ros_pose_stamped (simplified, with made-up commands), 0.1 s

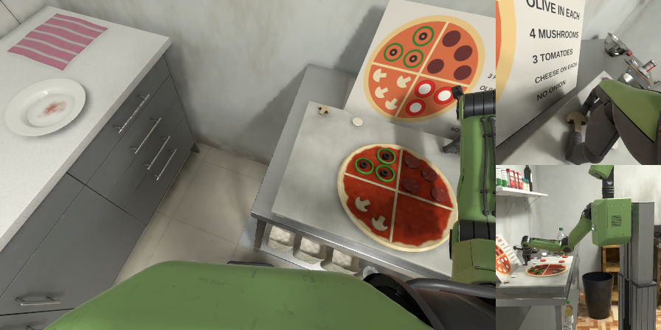R 492 -555 953, 0 0 -100, -1 -100 0, 18, tips 17 23 106, 17 69 108, 6 44 68, -10 40 60. Camera 114 4 1530, 47 3 -88, 7 -100 0
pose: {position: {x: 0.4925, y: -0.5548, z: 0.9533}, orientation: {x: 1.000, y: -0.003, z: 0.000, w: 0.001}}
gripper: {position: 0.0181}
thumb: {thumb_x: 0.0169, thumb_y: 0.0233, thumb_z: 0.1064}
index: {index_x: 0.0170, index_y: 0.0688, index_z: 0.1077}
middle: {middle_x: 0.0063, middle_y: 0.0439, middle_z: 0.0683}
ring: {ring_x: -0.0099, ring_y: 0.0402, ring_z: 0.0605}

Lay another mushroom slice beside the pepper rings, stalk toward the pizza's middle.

pose: {position: {x: 0.4922, y: -0.5559, z: 0.9574}, orientation: {x: 0.999, y: 0.020, z: 0.015, w: 0.022}}
gripper: {position: 0.0033}
thumb: {thumb_x: 0.0166, thumb_y: 0.0253, thumb_z: 0.1051}
index: {index_x: 0.0181, index_y: 0.0635, index_z: 0.1064}
middle: {middle_x: 0.0063, middle_y: 0.0439, middle_z: 0.0662}
ring: {ring_x: -0.0099, ring_y: 0.0412, ring_z: 0.0587}
